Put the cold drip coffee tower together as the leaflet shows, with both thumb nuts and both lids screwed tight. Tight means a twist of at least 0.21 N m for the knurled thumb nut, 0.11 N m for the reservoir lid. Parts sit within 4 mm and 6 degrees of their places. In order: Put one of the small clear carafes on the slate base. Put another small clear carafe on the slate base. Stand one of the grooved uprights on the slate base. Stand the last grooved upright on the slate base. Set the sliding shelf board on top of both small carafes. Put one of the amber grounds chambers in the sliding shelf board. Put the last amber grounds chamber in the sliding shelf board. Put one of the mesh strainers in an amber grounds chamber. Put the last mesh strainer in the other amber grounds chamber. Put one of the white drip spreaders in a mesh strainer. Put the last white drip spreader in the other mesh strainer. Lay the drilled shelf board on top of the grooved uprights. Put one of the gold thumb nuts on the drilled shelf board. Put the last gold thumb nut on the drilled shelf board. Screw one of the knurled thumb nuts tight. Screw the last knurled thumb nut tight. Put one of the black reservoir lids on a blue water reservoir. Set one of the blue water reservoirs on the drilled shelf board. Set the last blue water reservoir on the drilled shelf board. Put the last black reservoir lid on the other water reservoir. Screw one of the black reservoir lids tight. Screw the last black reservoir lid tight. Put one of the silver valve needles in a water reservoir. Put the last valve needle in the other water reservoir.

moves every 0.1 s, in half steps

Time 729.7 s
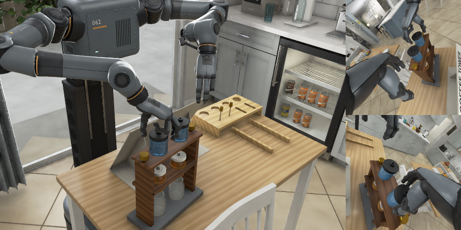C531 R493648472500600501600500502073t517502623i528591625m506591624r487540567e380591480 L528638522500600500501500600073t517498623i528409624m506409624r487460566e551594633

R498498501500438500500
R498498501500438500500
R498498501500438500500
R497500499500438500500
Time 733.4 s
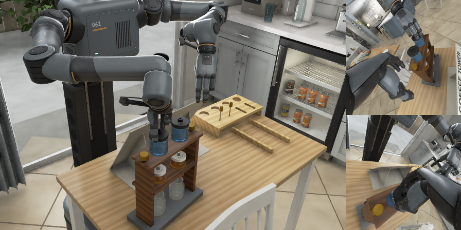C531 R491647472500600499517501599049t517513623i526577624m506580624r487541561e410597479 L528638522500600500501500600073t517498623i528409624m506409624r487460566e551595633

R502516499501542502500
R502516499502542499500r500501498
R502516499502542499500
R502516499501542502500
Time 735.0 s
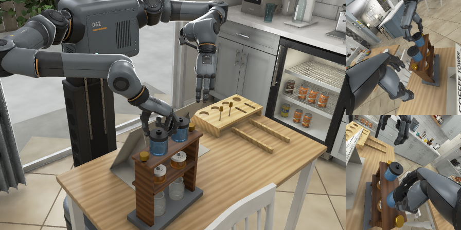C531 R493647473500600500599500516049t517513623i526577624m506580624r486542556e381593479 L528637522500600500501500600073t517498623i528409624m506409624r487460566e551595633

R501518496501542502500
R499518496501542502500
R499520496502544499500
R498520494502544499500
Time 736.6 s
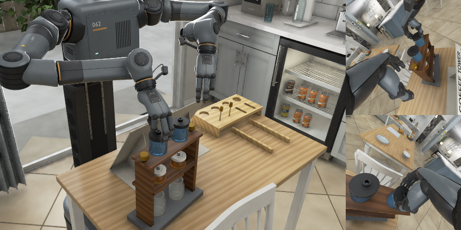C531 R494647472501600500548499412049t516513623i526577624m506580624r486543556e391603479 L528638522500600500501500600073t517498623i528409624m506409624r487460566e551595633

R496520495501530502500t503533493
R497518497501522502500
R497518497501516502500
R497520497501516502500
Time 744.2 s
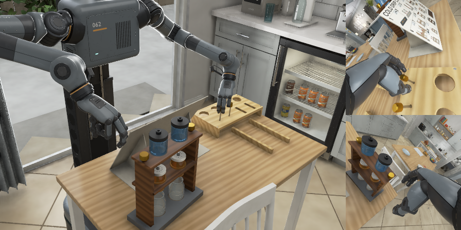C531 R457642456500600500591500458073t517502623i528591624m506592624r487540566e351579496 L565703614500600500522500598039t517481624i526426625m506426624r487460567e502633684

hold
L499500503t500493500i500505500m500504501
L497500503
Lt500494500i500505500m500505500
Lt500495500i500505500m500506500
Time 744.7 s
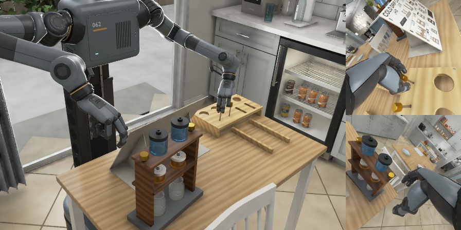C531 R457642456500600500591500458073t517502623i528591624m506592624r487540566e351579496 L565703614500600500522500598027t517474624i526431625m506430625r487460567e501633684

Lt500495500i500505500m500506500
Li500505500m500506500
Lt500495500i500505500m500506500
Lt500495500i500505500m500506500
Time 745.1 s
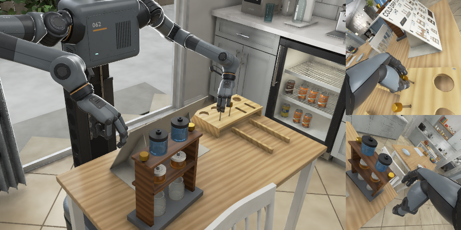C531 R457642456500600500591500458073t517502623i528591624m506592624r487540566e351579496 L565703614500600500522499598015t517469624i525437625m506438625r487460567e501633684

Lt500495500i500505500m500506500
Lt500499500i499505500m500501500
Lt500495498i500502499m500503498
Lt501488496i500504498m500505497r500500498
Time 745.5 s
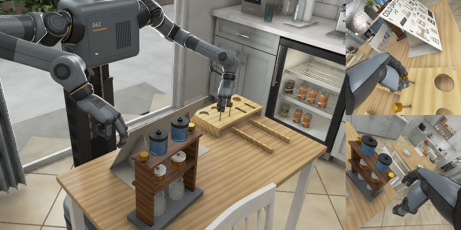C531 R457642456500600500591500458073t517502623i528591624m506592624r487540566e351579496 L564703614500600500522499598011t517468624i525440625m506440625r487460567e501633684

Lt501484495i500505498m500507497r500500497
Lt501488497m500505498
Lr500500497
Lr500500497
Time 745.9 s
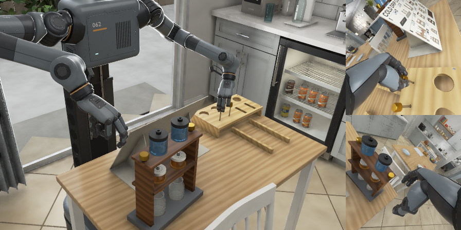C531 R457642456500600500591500458073t517502623i528591624m506592624r487540566e351579496 L565703614500600500522500598009t517466624i525439625m506440625r487460563e501633684

Lt501489496m500506497r500500497
hold
L500498500r500500497
L500492500
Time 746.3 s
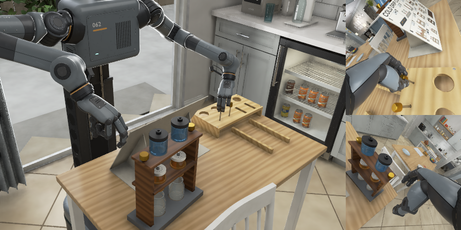C531 R457642456500600500591500458073t517502623i528591624m506592624r487540566e351579496 L565703614500600500522500598009t517466623i525439625m506441624r487460559e501633684

L500484500r500499497
L500474500t501488497i500506498
L501462502
L500448500t501487496i499507498r500499499
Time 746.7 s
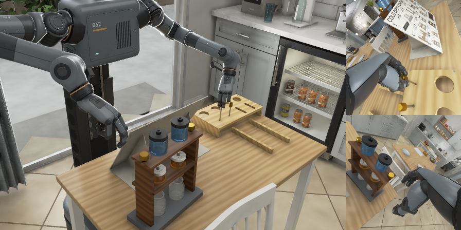C531 R457642456500600500591500458073t517502623i528591624m506592624r487540566e351579496 L565696614501600500522499598009t517466624i525440625m506441624r487459557e501631685

L500438500t501485495i499507497m500507497
L499426498r500499499
L502418493
L505414477e521472505
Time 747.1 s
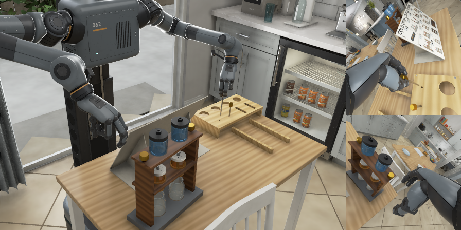C531 R457642456500600500591500458073t517502623i528591624m506592624r487540566e351579496 L565680613501600500522499598009t517466623i525440624m506441624r486457556e502626688

L508418461500502500500
L510420450500504500500
L512422445501504502500
L512426443501504502500
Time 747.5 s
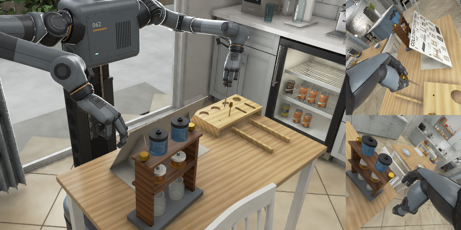C531 R457642456500600500591500458073t517502623i528591624m506592624r487540566e351579496 L567663602500600501524499597009t517465623i525439624m506441624r486457556e510622686

L512426443500504500500
L512424443500504500500
L511424441498504501500
L510424437498504501500e554462466
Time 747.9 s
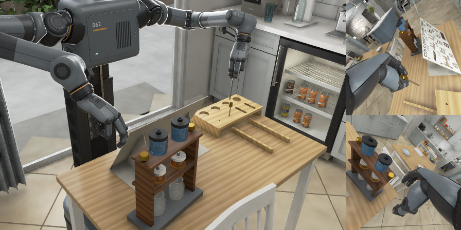C531 R457642456500600500591500458073t517502623i528591624m506592624r487540566e351579496 L570647589500600501527499596009t517465623i525439624m506441624r486457556e522616679

L505428435
L496434429499502498500
L489440426
L480446424
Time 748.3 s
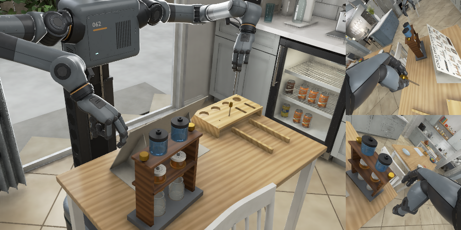C531 R457642456500600500591500458073t517502623i528591624m506592624r487540566e351579496 L569633574501600501528498596009t517465623i525439624m506441624r486457556e533607671

L473450423498500501500
L465458419
L461466418
L454472419498498501500
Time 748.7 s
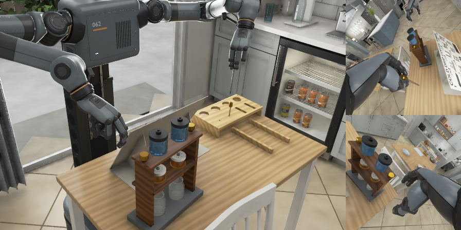C531 R457642456500600500591500458073t517502623i528591624m506592624r487540566e351579495 L561624557500600501528498596009t517465623i525440624m506441624r486457556e541600660

L453474419
L449476421497498499500
L446476419497498499500
L446476419498498501500
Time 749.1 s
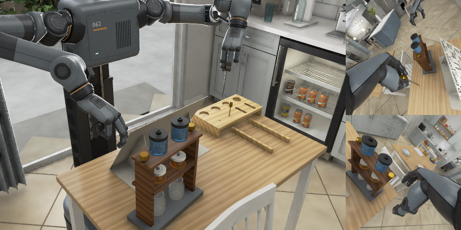C531 R457642456500600500591500458073t517502623i528591624m506592624r487540566e351579495 L550619540501600501527499596009t517465623i525440624m506441624r486457556e547601647

L450476418498498501500
L450476418
L450476418497498499500
L451476420
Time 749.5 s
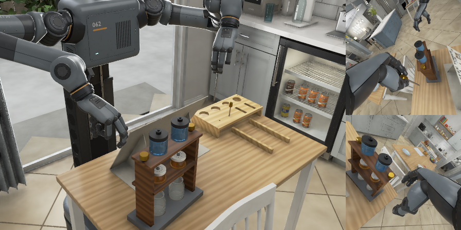C531 R457642456500600500591500458073t517502623i528591624m506592624r487540566e351579495 L540614522501600501525499597009t517465623i525440624m506441624r486457556e551602628

L449476421498498501500
L449476421498498501500
L451476420498498501500
L450476418497498499500
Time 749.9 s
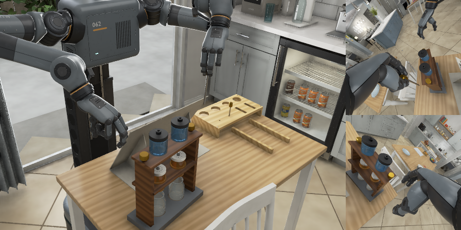C531 R457642456500600500591500458073t517502623i528591624m506592624r487540566e351579495 L529609505500600501524499597009t517465623i525440624m506441624r486457556e550600609

L449478421497498499500
L443482422498498501500
L437486424498498501500
L433490430
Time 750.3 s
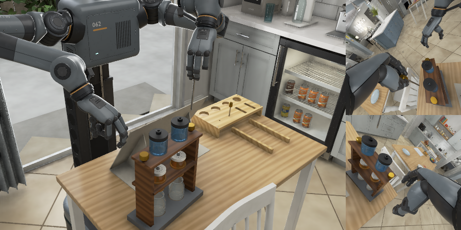C531 R457642456500600500591500458073t517502623i528591624m506592624r487540566e351579495 L517605488500600501522499598008t517465623i525440624m506441624r486457556e545596591

L431494437
L430502446
L433510456e470492456
L441514466500498500500
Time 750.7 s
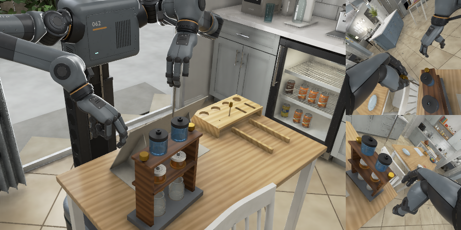C531 R457642456500600500591500458073t517502623i528591624m506592624r487540566e351578495 L503606477500600501522499598008t517465623i525440624m506441624r486457556e538594578

R501500502500498500500 L447512470
L455512475
L463508479
L472512487
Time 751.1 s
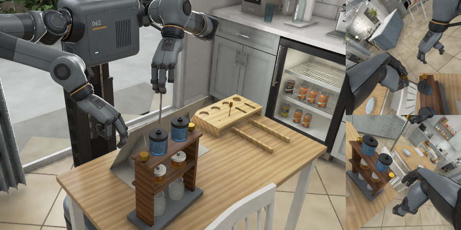C531 R457642456500600500591500459073t517502623i528591624m506592624r487540566e351578495 L493608472500600501521499598008t517465623i525440624m506441624r486457556e532593572

L483518493
L493518498
L498514501
hold
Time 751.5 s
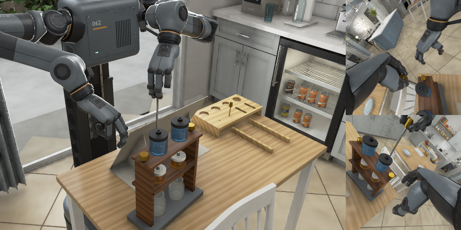C531 R457642456500600500591500459073t517502623i528591624m506592624r487540566e351578495 L492612471500600501521499598008t517465623i525440624m506441624r486457556e531595571

hold
hold
L501500504
R500500500 L504500505499500498500
L505502509
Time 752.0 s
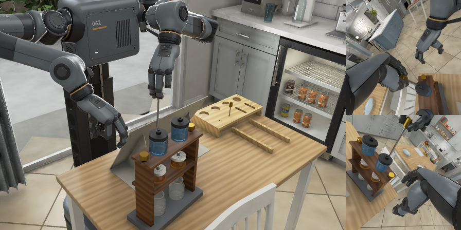C531 R457642456500600500591500459073t517502623i528591624m506592624r487540566e351578495 L492612472501600501521499598008t517465623i525440624m506441624r486457556e532595572

L503502509499500498500
L503504508
L501504504502500499500
hold
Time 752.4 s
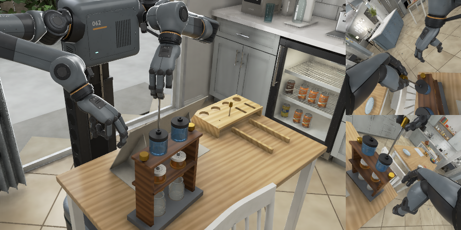C531 R457642456500600500591500459073t517502623i528591624m506592624r487540566e351578495 L493613473502600501521499598008t517465623i525440624m506441624r486457556e533596573

hold
L500500500
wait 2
L500500500
L500502500
L500504500
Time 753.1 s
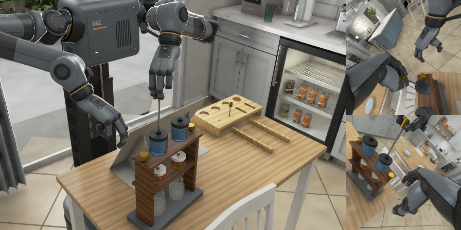C531 R457642456500600500591500459073t517502623i528591624m506592624r487540566e351578495 L493613473502600501521498598008t517465623i525440624m506441624r486457556e533596573

L500506500
L500508500
L500510500
L498510501
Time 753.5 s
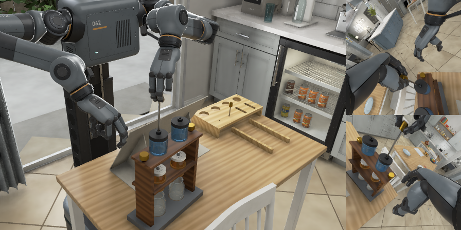C531 R457642456500600500591500459073t517502623i528591624m506592624r487540566e351578495 L493615473502600501521498598008t517465623i525440624m506441624r486457556e533597573

L498510501
L500510500
L500510500
L498512501
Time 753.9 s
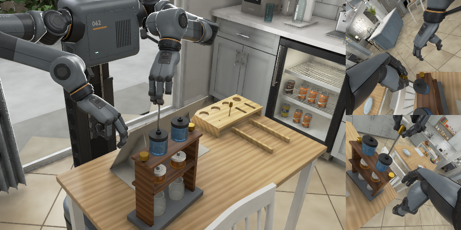C531 R457642456500600500591500459073t517502623i528591624m506592624r487540566e351578495 L493618473502600501521498598008t517465623i525440624m506441624r486457556e533598573

L499512503
L501510502
L501510502
L500510500
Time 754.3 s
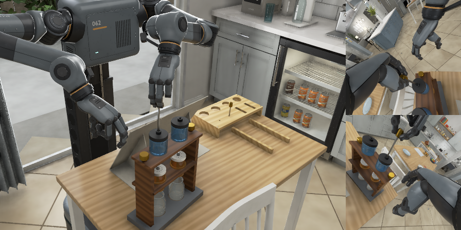C531 R457642456500600500591500459073t517502623i528591624m506592624r487540566e351578495 L493620473502600501521498598008t517465623i525440624m506441624r486457556e533600574

L500510500
L500510500
L500512500
L500512500
